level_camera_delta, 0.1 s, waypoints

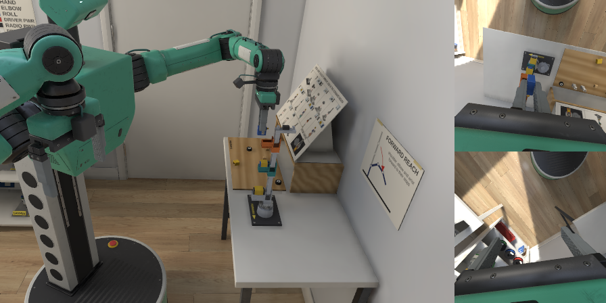R -241 379 516, 1 100 -1, 39 1 92, 110. L 148 539 1029, 1 99 -13, -6 13 99, 13. Base. Camera 903, 3 53 85, 100 -6 0

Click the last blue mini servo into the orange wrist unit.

R500500500501500501500 L507501487499500500487 B500500500
